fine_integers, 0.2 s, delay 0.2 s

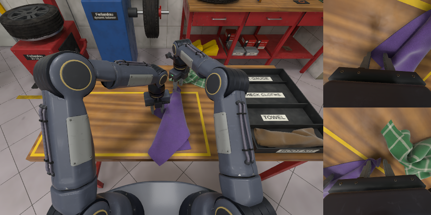R 653 -89 35, 0 0 -100, 71 -70 0, 35. L 491 22 18, 0 0 -100, 18 -98 0, 35. Base. Head 0 52. Camera 49 0 616, 61 0 -79, 0 -100 0
65327,-8908,3478,28976,12059,-8,3506,49140,2173,1837,-31287,-2781,54,3532,0,0,0,15,9091

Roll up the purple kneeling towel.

65351,-8918,2022,28980,12051,-11,3506,49127,2158,1259,-31290,-2771,51,3532,-3,-4,-6,24,9089
